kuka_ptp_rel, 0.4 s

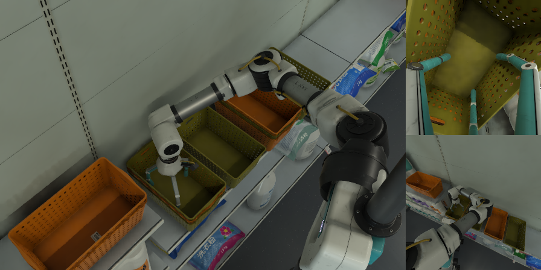R joints 67 42 -93 85 -106 71 155, 505 -180 92, -1 0 -100, 33 94 0, 127, tips 0 -70 200, 60 35 200, -60 35 200. Torso joints 547. Base. Camera 162 447 1443, 20 -53 -82, -92 -39 2

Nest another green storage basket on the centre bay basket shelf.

PTP_REL {A1 -0.56, A2 -0.37, A3 -0.08, A4 -0.61, A5 -0.32, A6 -0.54, A7 -0.07}
GRIP(127.1)
